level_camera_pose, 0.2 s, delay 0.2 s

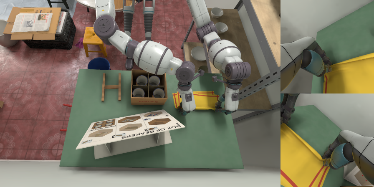R 276 797 249, -1 100 1, 20 1 -98, 0, tips 22 46 154, 32 63 155, 6 60 154. L 488 795 249, 1 100 1, -23 -1 97, 0, tips 22 -48 153, 30 -65 156, 5 -59 154. Base. Camera 835, 4 92 39, 100 -4 0
R569699312499600501520501402000t500500500i500500500m500500500 L622699312501600501477499597000t500500500i500500500m500500500 B500500500

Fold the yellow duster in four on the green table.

R569702307500600500520500402000t503535485i496478490m501491495 L622702308501600500477500597000t503469487i499523489m501508496
